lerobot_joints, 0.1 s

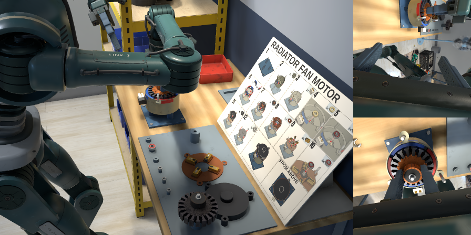R joints 83 11 -89 97 -97 91 -93, 395 31 112, 0 0 -100, -1 -100 0, 33. L joints 127 113 -131 134 -59 63 -172, 290 247 178, 19 -79 -59, -24 -62 75, 110. Torso joints 430. Base. Camera 139 -965 711, 24 78 -57, 96 -29 1
{"right_j1.pos": 83.3, "right_j2.pos": 10.6, "right_j3.pos": -89.0, "right_j4.pos": 97.1, "right_j5.pos": -96.5, "right_j6.pos": 90.7, "right_j7.pos": -93.1, "right_grip.pos": 30, "left_j1.pos": 127.4, "left_j2.pos": 113.4, "left_j3.pos": -131.3, "left_j4.pos": 134.0, "left_j5.pos": -59.4, "left_j6.pos": 63.4, "left_j7.pos": -172.4, "left_grip.pos": 100, "t1.pos": 430.1, "forward.pos": 0.0, "left.pos": 0.0, "turn_left.pos": 0.0}

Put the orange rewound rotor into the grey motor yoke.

{"right_j1.pos": 83.2, "right_j2.pos": 10.7, "right_j3.pos": -89.0, "right_j4.pos": 97.1, "right_j5.pos": -96.6, "right_j6.pos": 90.6, "right_j7.pos": -93.1, "right_grip.pos": 15, "left_j1.pos": 127.4, "left_j2.pos": 113.5, "left_j3.pos": -131.3, "left_j4.pos": 134.0, "left_j5.pos": -59.4, "left_j6.pos": 63.5, "left_j7.pos": -172.4, "left_grip.pos": 100, "t1.pos": 430.3, "forward.pos": -0.1, "left.pos": 0.1, "turn_left.pos": 0.0}
